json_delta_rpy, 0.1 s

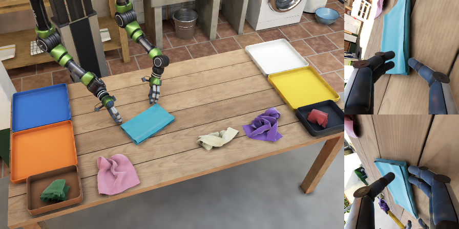R 512 -118 47, 66 9 -74, -75 12 -65, 27, tips 0 -22 146, 12 22 147, -12 21 147. L 507 114 48, 59 -61 -53, -67 0 -75, 26, tips 0 22 145, 12 -21 147, -12 -21 147. Base. Camera 1622 -606 1393, -53 41 -74, 62 79 0

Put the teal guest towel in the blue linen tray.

{"right": {"position": {"x": -5.6, "y": -1.2, "z": 4.8}, "rotation": {"roll": -0.3, "pitch": 1.1, "yaw": 0.0}}, "left": {"position": {"x": -6.4, "y": 2.0, "z": 4.6}, "rotation": {"roll": 0.2, "pitch": 0.3, "yaw": 0.3}}}
